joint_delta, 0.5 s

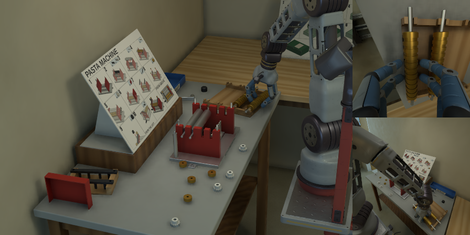R joints 50 4 131 12 36 -46, 606 -293 29, 21 -6 -98, 95 -21 21, 35, tips 19 -26 147, 18 26 146, -18 26 146, -18 -26 147. Torso joints 209. Base. Camera 191 1615 976, 33 -82 -46, -94 -35 -5

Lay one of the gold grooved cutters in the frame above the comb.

R500500500500500500483t500508500i500492501m500492501r500509500
